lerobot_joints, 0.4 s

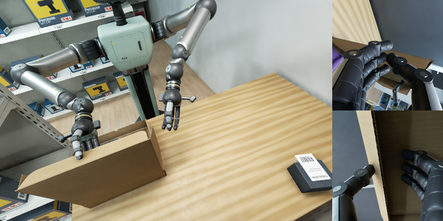R joints 107 57 -116 106 3 -46 -78, 780 -281 387, 100 0 -6, -6 1 -100, 41, tips 0 -29 145, 23 30 146, 0 30 146, -23 30 146. L joints 120 29 -125 100 -17 -20 -51, 747 17 342, 79 -45 -42, 36 -21 91, 0, tips 0 6 144, 23 -2 145, 0 -7 147, -23 -2 145. Torso joints 735. Base. Camera 1073 -59 805, -65 15 -74, 35 93 -12
{"right_j1.pos": 106.8, "right_j2.pos": 57.1, "right_j3.pos": -115.8, "right_j4.pos": 105.8, "right_j5.pos": 3.1, "right_j6.pos": -46.2, "right_j7.pos": -78.2, "right_grip.pos": 33, "right_thumb_x.pos": 0.0, "right_thumb_y.pos": -29.4, "right_thumb_z.pos": 144.7, "right_index_x.pos": 23.0, "right_index_y.pos": 29.6, "right_index_z.pos": 146.5, "right_middle_x.pos": 0.0, "right_middle_y.pos": 29.8, "right_middle_z.pos": 146.5, "right_ring_x.pos": -23.0, "right_ring_y.pos": 30.0, "right_ring_z.pos": 146.5, "left_j1.pos": 120.5, "left_j2.pos": 28.9, "left_j3.pos": -124.6, "left_j4.pos": 99.6, "left_j5.pos": -16.9, "left_j6.pos": -20.4, "left_j7.pos": -51.2, "left_grip.pos": 0, "left_thumb_x.pos": 0.0, "left_thumb_y.pos": 6.4, "left_thumb_z.pos": 144.3, "left_index_x.pos": 23.0, "left_index_y.pos": -1.9, "left_index_z.pos": 145.1, "left_middle_x.pos": 0.0, "left_middle_y.pos": -7.3, "left_middle_z.pos": 147.3, "left_ring_x.pos": -23.0, "left_ring_y.pos": -2.0, "left_ring_z.pos": 145.1, "t1.pos": 734.5, "forward.pos": 0.0, "left.pos": 0.0, "turn_left.pos": 0.0}

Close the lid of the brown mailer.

{"right_j1.pos": 109.4, "right_j2.pos": 62.8, "right_j3.pos": -113.7, "right_j4.pos": 113.3, "right_j5.pos": -2.8, "right_j6.pos": -47.5, "right_j7.pos": -77.3, "right_grip.pos": 17, "right_thumb_x.pos": 0.0, "right_thumb_y.pos": -19.4, "right_thumb_z.pos": 141.9, "right_index_x.pos": 23.0, "right_index_y.pos": 29.8, "right_index_z.pos": 147.0, "right_middle_x.pos": 0.0, "right_middle_y.pos": 30.1, "right_middle_z.pos": 147.0, "right_ring_x.pos": -23.0, "right_ring_y.pos": 30.2, "right_ring_z.pos": 147.0, "left_j1.pos": 120.5, "left_j2.pos": 28.8, "left_j3.pos": -124.5, "left_j4.pos": 99.6, "left_j5.pos": -17.0, "left_j6.pos": -20.4, "left_j7.pos": -51.1, "left_grip.pos": 0, "left_thumb_x.pos": 0.0, "left_thumb_y.pos": 1.7, "left_thumb_z.pos": 142.1, "left_index_x.pos": 23.0, "left_index_y.pos": -1.5, "left_index_z.pos": 145.0, "left_middle_x.pos": 0.0, "left_middle_y.pos": -1.7, "left_middle_z.pos": 145.3, "left_ring_x.pos": -23.0, "left_ring_y.pos": -1.6, "left_ring_z.pos": 144.9, "t1.pos": 734.3, "forward.pos": 0.0, "left.pos": 0.2, "turn_left.pos": 0.0}
